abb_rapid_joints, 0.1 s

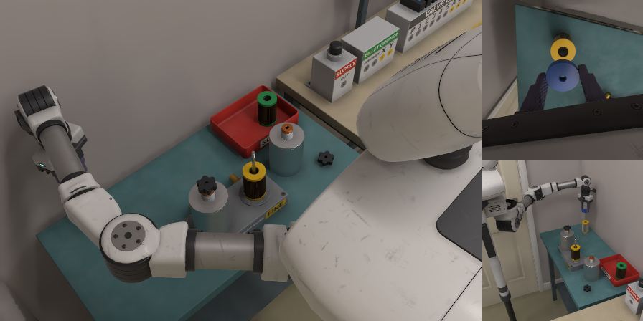R joints -52 94 85 67 88 96 145, 843 201 195, 0 0 -100, 34 -94 0, 47. Torso joints 669. Base. Camera 63 401 1091, 46 -42 -78, -71 -70 -4
MoveAbsJ [-51.9,94.4,85.5,66.8,87.7,96.0,144.7], vmax, fine, tool0;
g_MoveTo 46.9;
Set_torso [669.3];
Set_base [0.0,0.0,0.0];

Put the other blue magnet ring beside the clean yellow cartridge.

MoveAbsJ [-52.0,94.3,85.5,66.9,87.7,95.9,145.1], vmax, fine, tool0;
g_MoveTo 36.9;
